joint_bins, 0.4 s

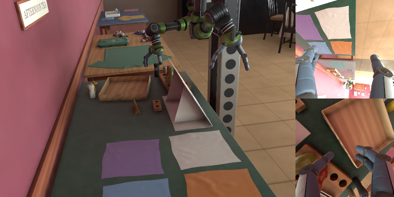R joints -20 -22 113 28 -94 52, 332 -85 160, 37 6 -93, 76 -59 26, 54, tips 0 -36 145, 12 35 147, -12 35 146. L joints 87 -20 139 -30 -88 -97, 66 556 343, 19 42 -89, -97 23 -9, 126, tips 0 75 145, 12 -74 147, -12 -74 147. Torso joints 840. Base. Camera 511 1633 743, -7 -90 -42, -99 11 -7

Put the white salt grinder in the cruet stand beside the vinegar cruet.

128 147 106 111 141 76 109 128 128 128 128 128 128 128 128 128 128 128 128 128 128 128 255 128 128 128 128 128 128 128 128 128 128 128 128 128
